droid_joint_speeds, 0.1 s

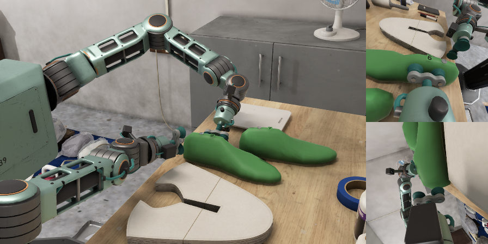R joints 93 9 77 105 0 23 4, 484 234 82, 31 93 -21, -6 -20 -98, 40. L joints 124 58 37 90 7 -63 70, 553 302 63, 0 -88 -48, -100 0 0, 0. Torso joints 451. Camera 944 -610 637, -42 78 -46, 89 45 -4

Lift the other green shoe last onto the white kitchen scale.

[0.00, 0.04, 0.00, 0.04, -0.02, -0.01, -0.02, 0.00, 0.02, -0.02, 0.00, 0.03, 0.02, 0.04, 0.02, 1.00, 0.000]
